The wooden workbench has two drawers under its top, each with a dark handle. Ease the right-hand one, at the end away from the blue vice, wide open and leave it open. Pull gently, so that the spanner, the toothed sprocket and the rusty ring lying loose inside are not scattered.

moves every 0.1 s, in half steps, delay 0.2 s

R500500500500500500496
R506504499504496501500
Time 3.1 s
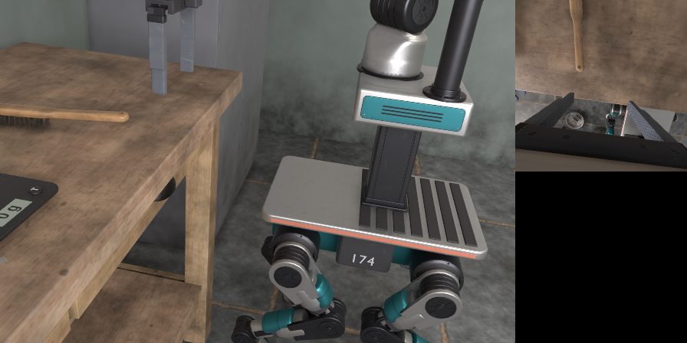C528 R469570469500600500521500598128e539470515

R516512497509492506492
R530524496516484511500
R542536496525476516493
R548544493530472519500
R549546491535470522492
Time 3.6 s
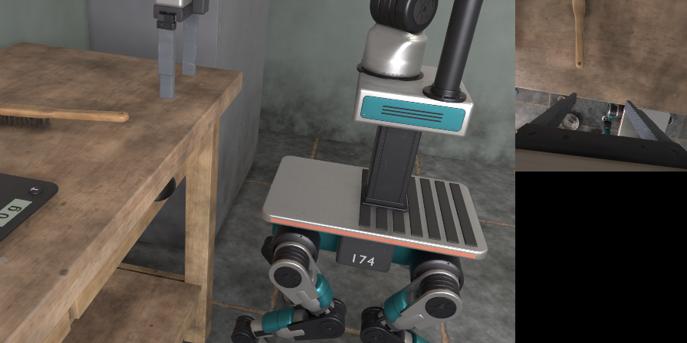C528 R472572469496600505516495599109e541469513

R549544489535468522500
R547544489535468522493
R544544488535468522500
R541544488535468522492
R539544489535468522500
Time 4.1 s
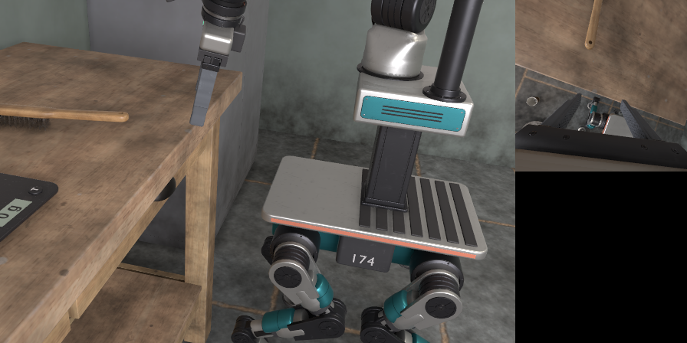C528 R483582467476593527495471596094e552469502

R535542489533468522493
R531542490533468522500
R527542491535468522492
R523542492535468522500
R519540490535468522493
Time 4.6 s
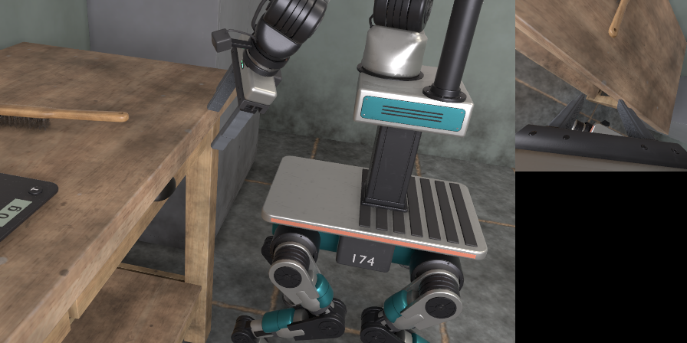C528 R489590465457582539483450585071e558473492

R514538489535468522500
R510540490535468522492
R506540489533468522500
R502540489533468522500
R498538488533468522500
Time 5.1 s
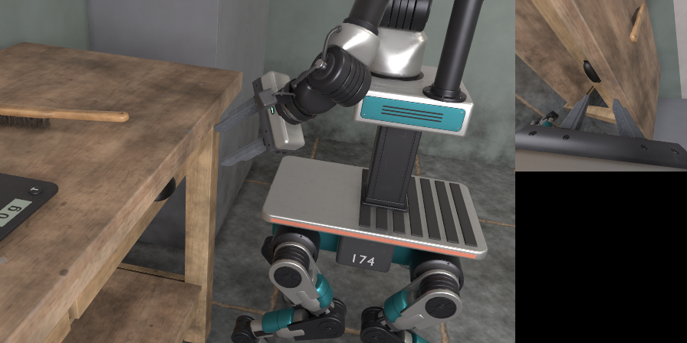C528 R493599463435561545475427563056e569486476

R494540491535468522500
R492540489535468522500
R488538492535466522503
R486538490535466522500
R484540491533468522496
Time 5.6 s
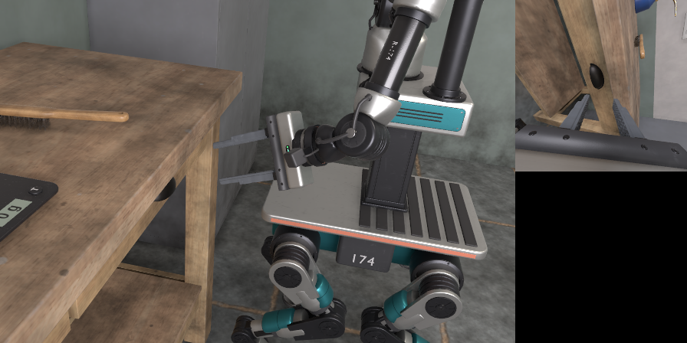C528 R491607461417539540476411538059e578502465

R482540489533468522500
R482540489533468522500
R482536491530470521500
R484530493528474517500e519580484
R489522496519482513500e506554491
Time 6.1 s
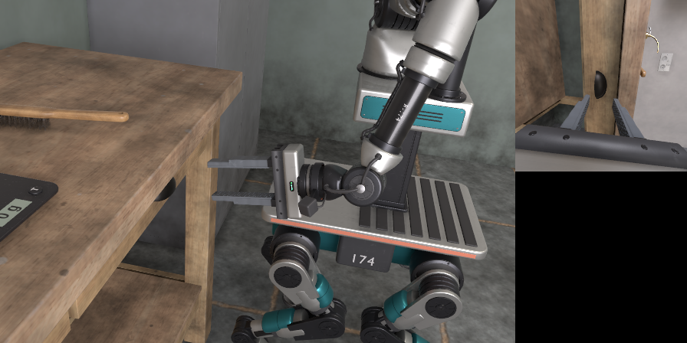C528 R488614460406519529484402514055e584518458

hold
hold
R500502498502498500500
R500500500
hold
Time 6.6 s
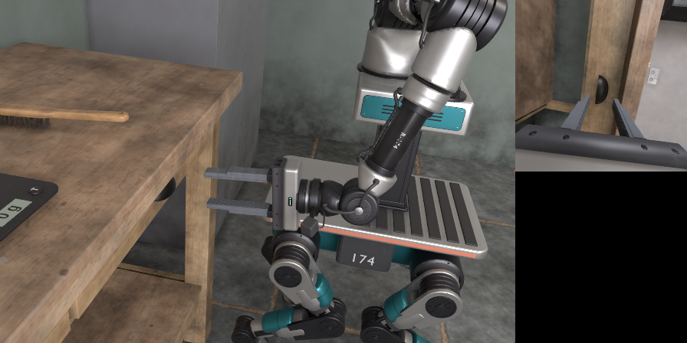C528 R487618459403510521490401502055e586529456

R494500501
R478502504
R459504510
R440506515
R428506517
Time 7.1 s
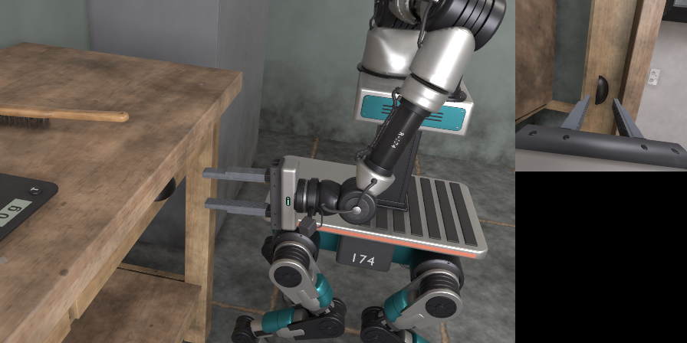C528 R485618459403510521490401502055e585529456

R426506518
R430504515
R443504513
R457504510500500500500
R473502507
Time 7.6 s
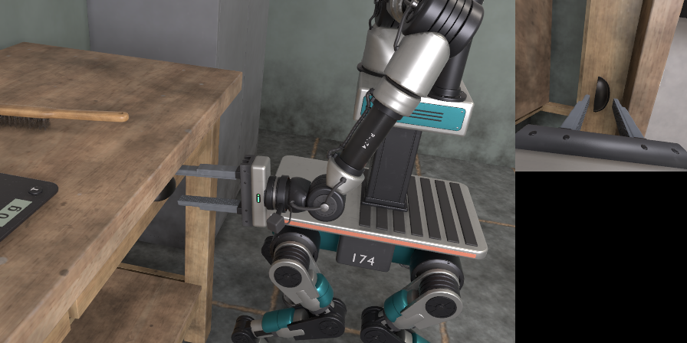C528 R471619462403510521490401502055e578532456

R484502503
hold
hold
hold
R500500500500500500460
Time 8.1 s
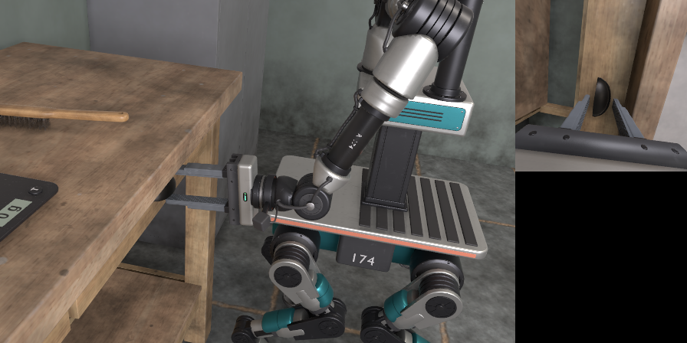C528 R466619464403510521490401502055e574533457

R500500500500500500460
R500500500500500500460
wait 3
R504500499
R510500498
R517500495
R525500493
R535500491
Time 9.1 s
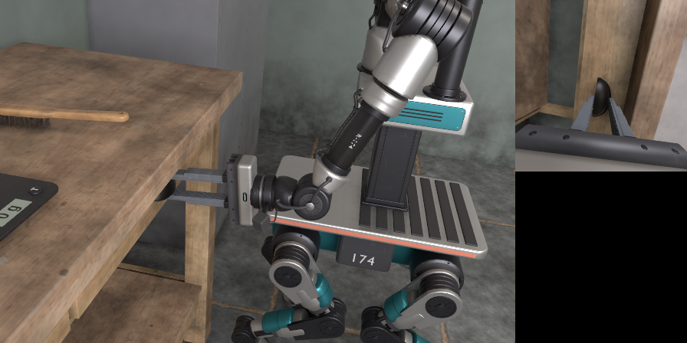C528 R466619464403510521490401502034e574533457

R546500487
R560500485
R568500481
R574500480
R578500479
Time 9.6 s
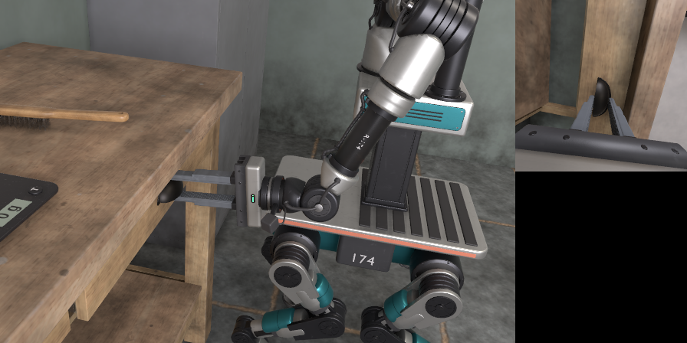C528 R471619462403510521490401502034e577533456

R589500477
R599500473e539482501
R605500474e527478501
R607500474e519478503
R605502474e514482501
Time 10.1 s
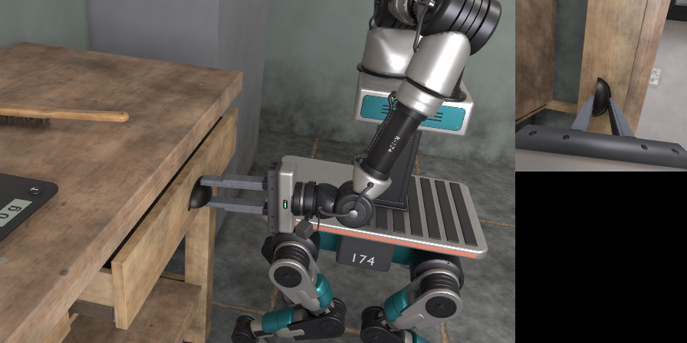C528 R487619459403510521490401502034e585530456

R605502476e509486502
R603502477e506490501
R603502477e510496500
R605502476e506498501
R605502476e508502501
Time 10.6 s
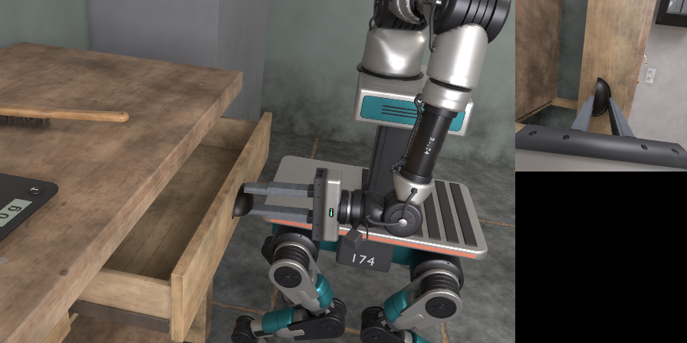C528 R509619454403510521490400502034e588527456

R603502477e500506500
R603502475e506510499
R603500473e502514498
R603500473e507520497
R597500474e508518499
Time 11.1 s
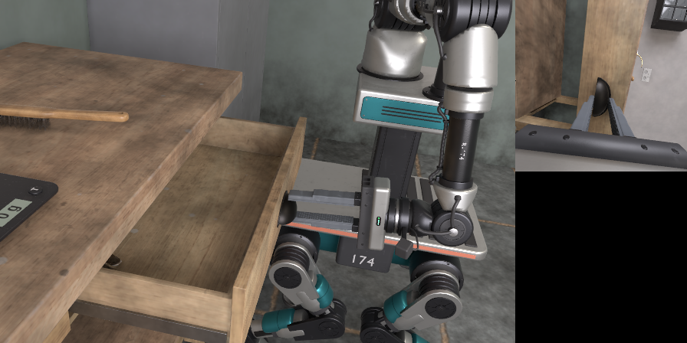C528 R529619450403509521491400502034e589528456

R589500477e506518499
R580498479e500522498
R572498481e498520498
R560498483e502520498
R550498487e500514500
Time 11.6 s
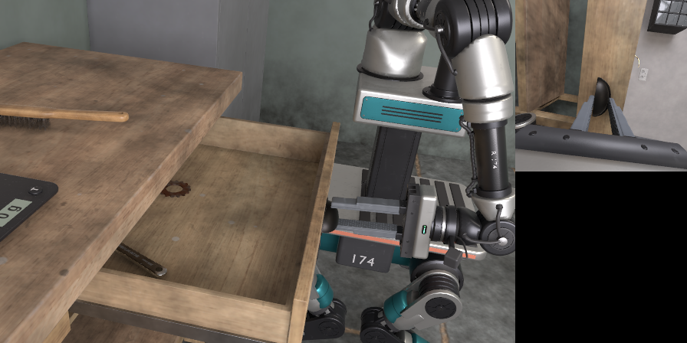C528 R546619446403509522491400502034e590532456

R539498489e502510500
R531498490e504508499
R523498492e500504500
R517498493e496502501
R511498494e494502499
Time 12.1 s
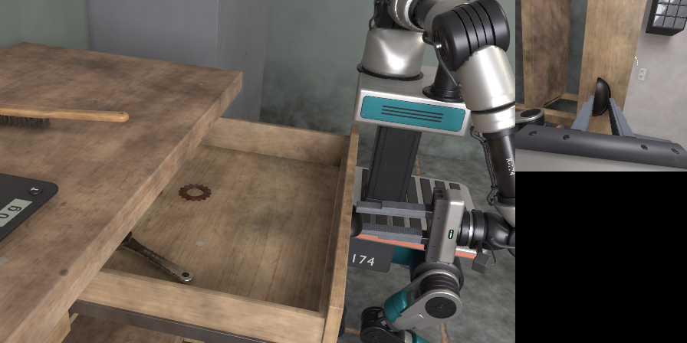C528 R556619444403509522491400502034e590537456

hold
hold
hold
hold
hold
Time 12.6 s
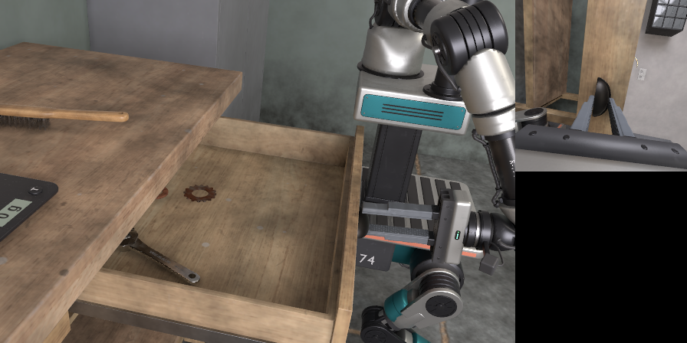C528 R558619444403509521491400502034e590538456

R502498498500498498540
R506500497499498496540
R513500495499500492534
R523500494497500486500
R541498490496500478500
R561496487493500473500
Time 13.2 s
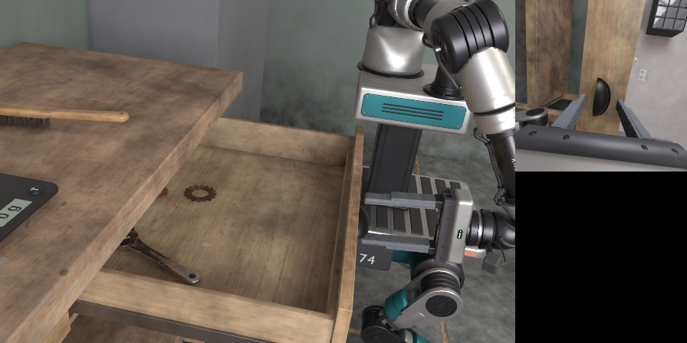C528 R560619443403512521488401502076e590536456

R574488482492500467500
R582484483491500465500
R574478484494500467500
R561480487495500472500
R537484491497500482500
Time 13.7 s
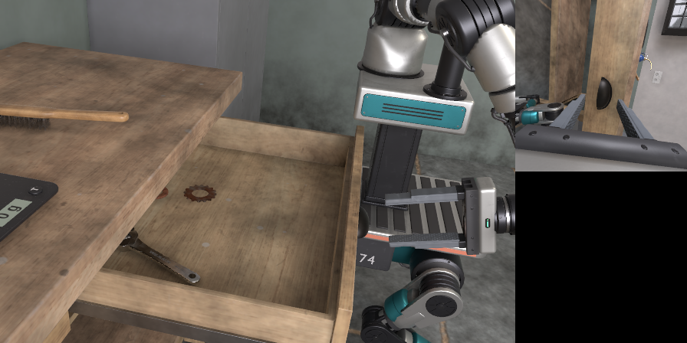C528 R573617440407532519469405507076e591526457

R520492496
hold
hold
hold
hold
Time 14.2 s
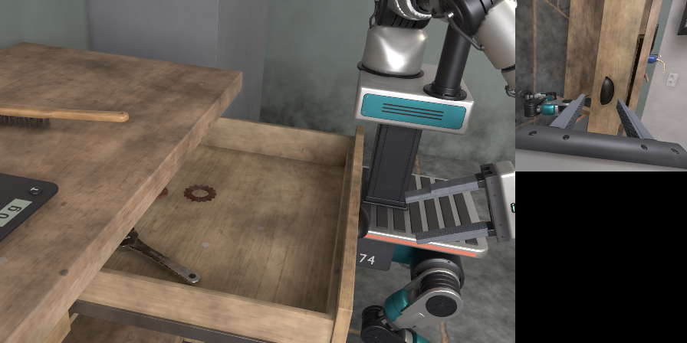C528 R579615439411542519459409509076e590522457

hold
hold
hold
hold
hold
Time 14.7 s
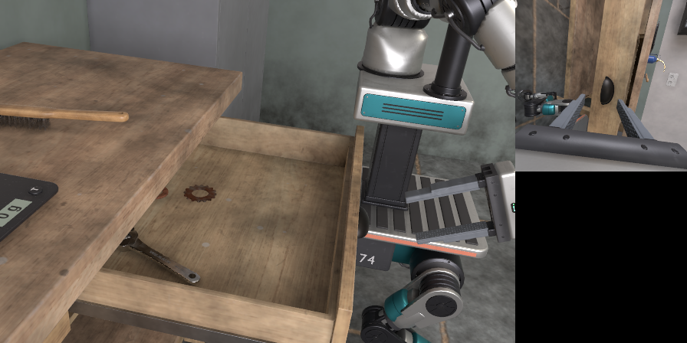C528 R579615439411542519459409509076e590522457

hold
hold
hold
hold
hold
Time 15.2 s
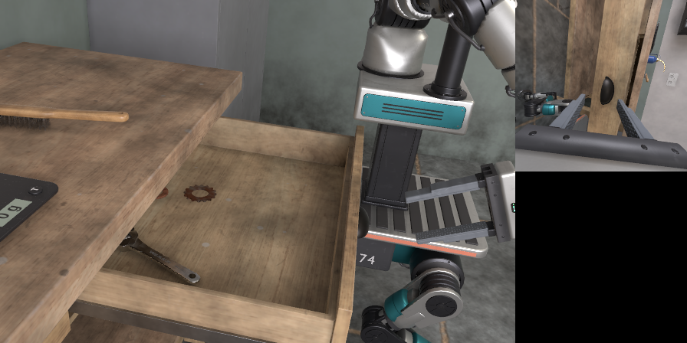C528 R579615439411542519459409509076e590522457

done
